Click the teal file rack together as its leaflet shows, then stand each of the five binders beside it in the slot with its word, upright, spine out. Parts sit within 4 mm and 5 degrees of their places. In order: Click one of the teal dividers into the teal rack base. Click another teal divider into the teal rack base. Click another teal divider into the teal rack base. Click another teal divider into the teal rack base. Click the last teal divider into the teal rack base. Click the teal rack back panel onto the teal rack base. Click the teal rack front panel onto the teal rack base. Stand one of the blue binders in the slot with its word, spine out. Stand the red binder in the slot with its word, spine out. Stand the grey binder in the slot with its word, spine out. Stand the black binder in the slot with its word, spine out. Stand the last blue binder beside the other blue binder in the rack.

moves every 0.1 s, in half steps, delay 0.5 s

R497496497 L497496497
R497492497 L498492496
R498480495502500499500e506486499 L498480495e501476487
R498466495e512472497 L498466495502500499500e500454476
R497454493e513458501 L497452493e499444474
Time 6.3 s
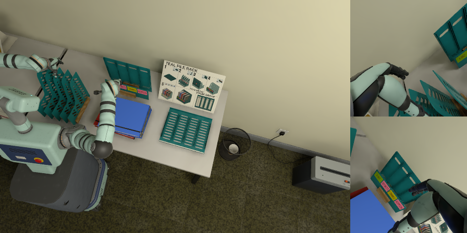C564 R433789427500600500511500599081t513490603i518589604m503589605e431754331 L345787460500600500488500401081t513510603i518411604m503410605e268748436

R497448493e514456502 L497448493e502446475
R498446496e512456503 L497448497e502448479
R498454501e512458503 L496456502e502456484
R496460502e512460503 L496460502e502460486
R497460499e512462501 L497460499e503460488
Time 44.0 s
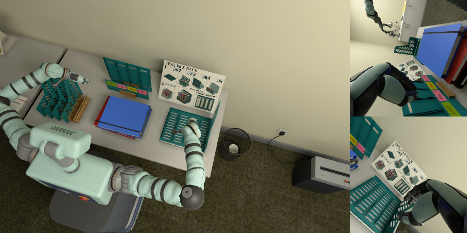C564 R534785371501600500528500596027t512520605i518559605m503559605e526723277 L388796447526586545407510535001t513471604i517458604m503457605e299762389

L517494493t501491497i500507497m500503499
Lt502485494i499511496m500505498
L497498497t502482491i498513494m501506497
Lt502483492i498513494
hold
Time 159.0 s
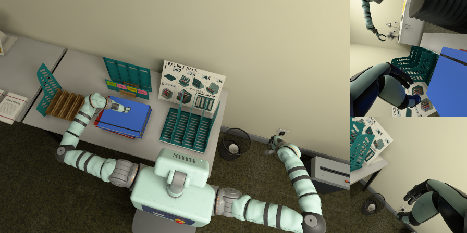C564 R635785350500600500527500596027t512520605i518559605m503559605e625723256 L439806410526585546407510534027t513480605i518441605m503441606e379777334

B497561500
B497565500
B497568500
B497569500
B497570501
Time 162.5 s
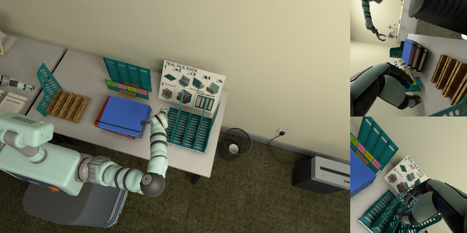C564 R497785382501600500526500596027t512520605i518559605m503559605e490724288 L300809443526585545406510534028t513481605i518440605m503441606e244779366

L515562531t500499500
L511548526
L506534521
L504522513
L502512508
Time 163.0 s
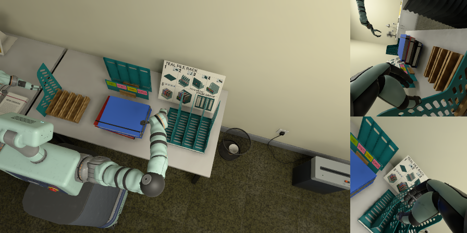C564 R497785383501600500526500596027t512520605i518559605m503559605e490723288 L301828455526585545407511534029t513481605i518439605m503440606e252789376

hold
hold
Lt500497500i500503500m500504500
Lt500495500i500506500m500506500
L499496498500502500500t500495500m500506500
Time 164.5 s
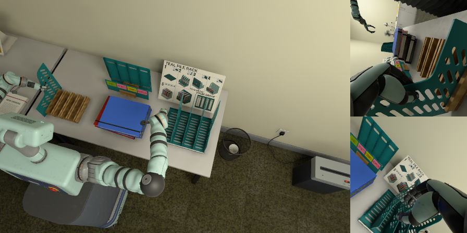C564 R497785382501600500526500596027t512520605i518559605m503559605e490723288 L303839461526585545407510534004t513470605i518454606m503454606e257794381

L501460498t502480491i498512494m501506496
L505438496i498513495m501507497
L510418497e490474503
L514406498t502482493i502514494
L518400499
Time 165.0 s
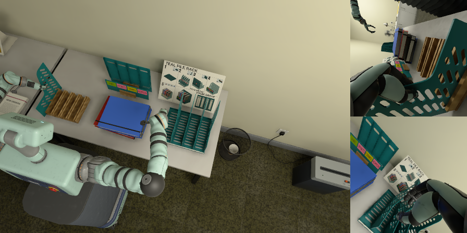C564 R497785382501600500526500596027t512520605i518559605m503559605e490723288 L303838462526585545407510534000t513468604i518458605m503457605e257793381

L524400497
L536412494
L551428490
L572450488
L590468488
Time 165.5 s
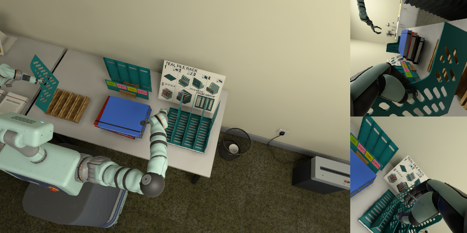C564 R497785382501600500526500596027t512520605i518559605m503559605e490723288 L306816462526585545407510534000t513468604i516458605m504458605e254784383

L600478487
L603482484
L602480484e545516542
L602476486
L604478486
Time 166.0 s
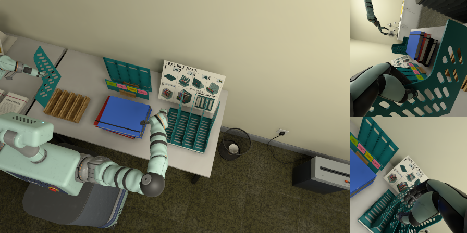C564 R497785382501600500526500596027t512520605i518559605m503559605e490723288 L321800460526585545407510534000t513468604i517458605m504458605e255779387

L603482484
L599486483502502499500
L588488482
L565490486
L539494491
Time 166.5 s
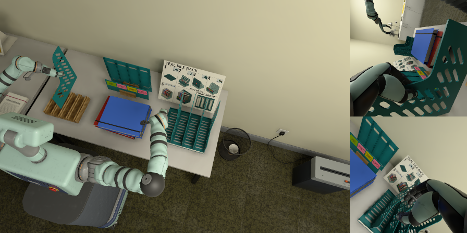C564 R497785382501600500526500596027t512520605i518559605m503559605e490723288 L349795457526586545407510534000t513468604i517458605m504458605e266782398

L517496495i500512494m500505497
Lt500481491
hold
hold
Lt501482492i501514494
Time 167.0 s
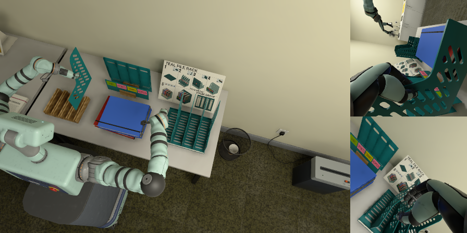C564 R497785382500600500526500596027t512520605i518559605m503559605e490723288 L373792453526585545407509535000t513468604i517458605m504458605e282782408

hold
hold
L495496497
hold
hold
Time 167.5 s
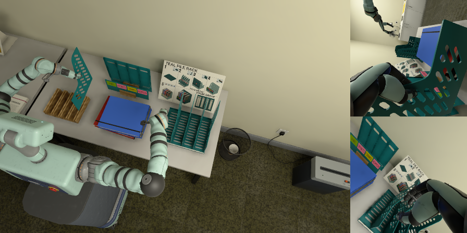C564 R497785382501600500526500596027t512520605i518559605m503559605e490723288 L374792453526585545407510535000t513467604i516457605m503458605e283782409

hold
L499498498 B500498500
B500493500
B501486500
B501477500
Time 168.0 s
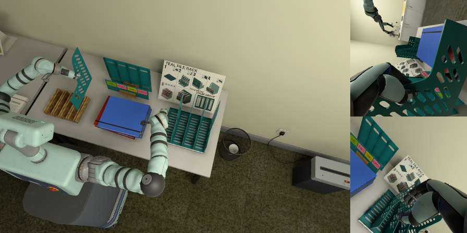C564 R497785382501600500526500596027t512520605i518559605m503559605e490723288 L373792453526585545407510535000t513467604i516457605m503458605e282782409

B502469499
B502463499
Lt500482493 B502457499
B503450499
B503445499
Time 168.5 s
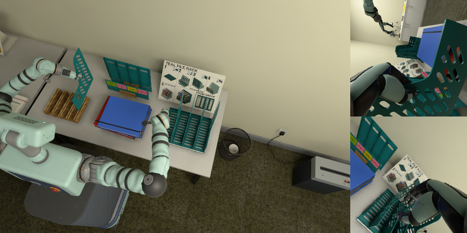C564 R502784381501600500526500596027t512520605i518559605m503559605e496723287 L378792452527585545407510535000t513467604i516457605m503458605e289782407

B503440499
B503437499
B503434499
B504431498
B504430498
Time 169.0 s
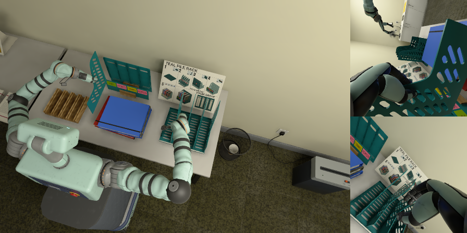C564 R527785375501600500527500596027t512520605i518559605m503559605e521723281 L404792446527585545407510536000t513467604i516457605m503458605e314782402

B504430499
B504431499
B503433499
B503435499
B503439499
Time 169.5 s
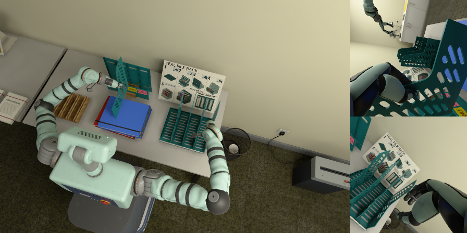C564 R565785366501600500527500596027t512520605i518559605m503559605e557723271 L441792437527585545407510536000t513467604i516457605m503458605e350782394

B503443498
B503447498
B503452499
B502459500
B502466500
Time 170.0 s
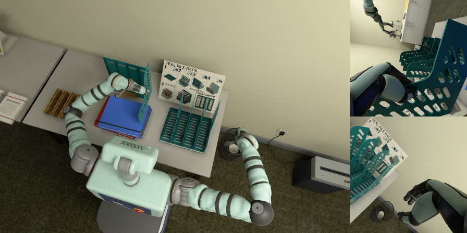C564 R601785357500600500528500596027t512520605i518559605m503559605e592723263 L478792429527585545407510536000t513467604i516457605m503458605e386782386

B501473499
B501481499
B501488500
hold
hold
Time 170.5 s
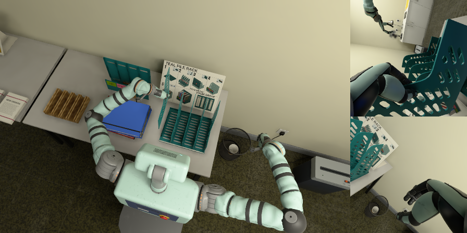C564 R626785351500600500528500596027t512520605i518559605m503559605e616723256 L503792423527585545407509537000t513467604i516457605m503458605e411782380

hold
hold
hold
L501498498
L497510497
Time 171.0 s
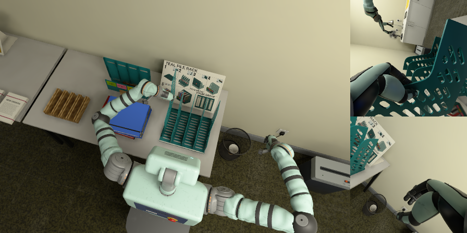C564 R631785349500600500528500596027t512520605i518559605m503559605e622723255 L509792422527585545408510537000t513467604i516457605m503458605e417782379

L491528498501502502500
L483554499501504502500
L479580500501506502500
L482594501t499482492
L487600500499502502500
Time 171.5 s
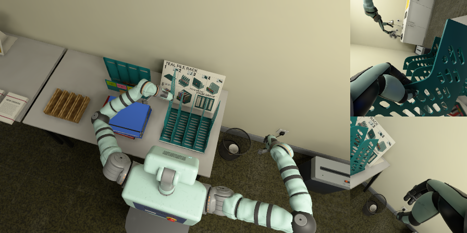C564 R631785349500600500528500596027t512520605i518559605m503559605e622723255 L508793422527585545408510537000t513467604i516457605m503458605e417783379

L493592498497502503500
L498580499496502501500
L498562501496500501500
L498544501
L498526499
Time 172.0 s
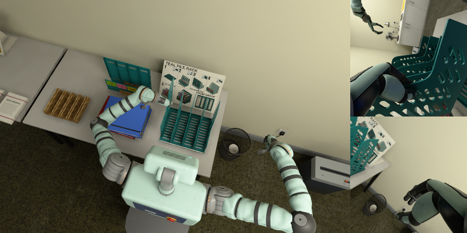C564 R631785349501600500528500596027t512520605i518559605m503559605e622723255 L504816422527586544409508540000t512467604i516457605m503457605e414793373

L497514497
hold
L498498499
hold
hold
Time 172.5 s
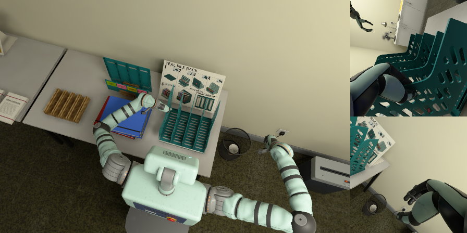C564 R631785349501600500528500596027t512520605i518559605m503559605e622723255 L504833423526587541409508541000t512467604i516457605m503457605e416800370

L498498501
L498502501501498498500
L496504501501496498500
L497506503499496498500
L499506502499496498500
L499506502
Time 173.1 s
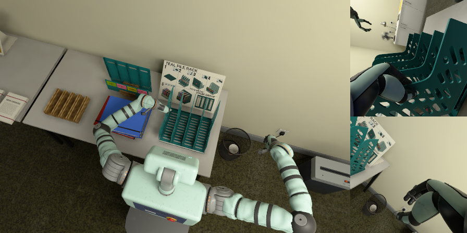C564 R631785349501600500528500596027t512520605i518559605m503559605e622723255 L504834423526587541409508541000t512467604i516457605m503457605e416800370

L498506501
L499506498
L499504498
L499500498
L499498498
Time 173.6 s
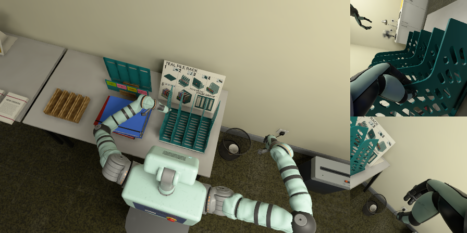C564 R631785349501600500528500596027t512520605i518559605m503559605e622723255 L504836424526587542408510538000t512467604i516457605m503457605e416802369

hold
hold
hold
L499496496502500499500
L499498496504500499500
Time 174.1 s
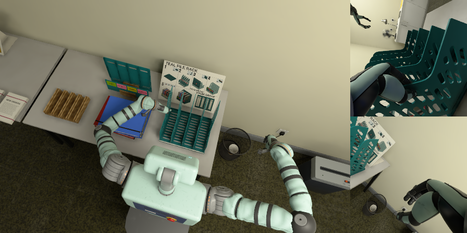C564 R631785349501600500528500596027t512520605i518559605m503559605e622723255 L504838424526587542408510538000t512467604i516457605m503457605e417803369

L499500496503500497500
L498500494503500497500
L496500495504500499500
L496500495504500499500
L496500495
L497502497502500499500
L499504498
